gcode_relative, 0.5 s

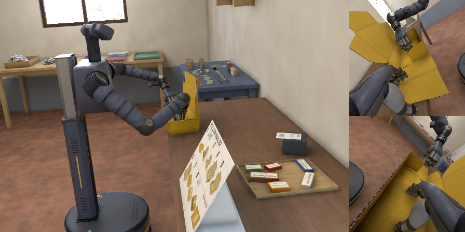R 492 17 797, 1 2 -100, -19 98 1, 83, tips 15 -3 124, 21 95 126, 4 96 125, -13 97 121, -28 97 106. L 454 327 824, 6 -14 -99, -39 91 -16, 73, tips 15 -3 124, 21 -91 125, 4 -91 126, -12 -91 122, -28 -93 108. Base. Camera 386 -2010 1517, 4 95 -31, 100 -6 -6

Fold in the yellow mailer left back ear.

T1 G91 G1 X0.0 Y0.0 Z0.0 A0.0 B0.0 C0.0 S86.1
T1 M100 (thumb) -0.5 0.8 1.0
T1 M100 (middle) -0.7 0.9 0.1
T2 G91 G1 X56.5 Y26.6 Z-0.9 A-0.9 B-0.2 C4.7 S72.6
